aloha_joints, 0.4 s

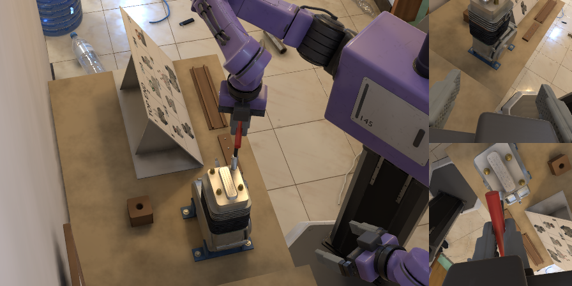R joints 127 69 81 127 70 129 157, 362 -242 449, -1 0 -100, 59 -81 0, 13. L joints 107 65 70 124 -27 -53 -47, 395 63 365, -10 -80 -59, -99 13 0, 94. Torso joints 824. Base. Camera 1100 268 1592, -47 -37 -80, -66 75 5
[1.859, 1.128, 1.226, 2.169, -0.475, -0.927, -0.826, 1.00, 2.218, 1.211, 1.410, 2.217, 1.221, 2.251, 2.744, 0.14, 0.824, 0.000, 0.000, 0.000]

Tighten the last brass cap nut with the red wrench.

[1.859, 1.129, 1.226, 2.169, -0.475, -0.927, -0.827, 1.00, 2.250, 1.201, 1.403, 2.205, 1.233, 2.267, 2.552, 0.06, 0.824, 0.000, 0.000, 0.000]
